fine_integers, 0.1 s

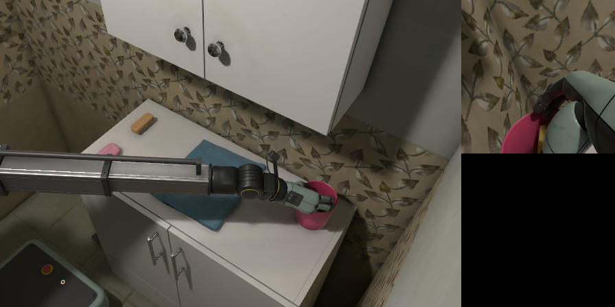R 680 -857 128, 77 -14 -62, -14 -99 5, 65, tips 15 7 124, 24 86 126, 7 87 126, -10 40 66. Camera -49 -1029 1098, 55 35 -76, 56 -83 2
67955,-85664,12758,27317,-1524,13102,6452,1484,717,12420,2367,8633,12556,655,8704,12556,-1005,4024,6571

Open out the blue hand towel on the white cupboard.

67846,-85021,14209,27463,-1391,12879,6273,1482,765,12418,2367,8533,12556,655,8604,12556,-1005,4026,6563
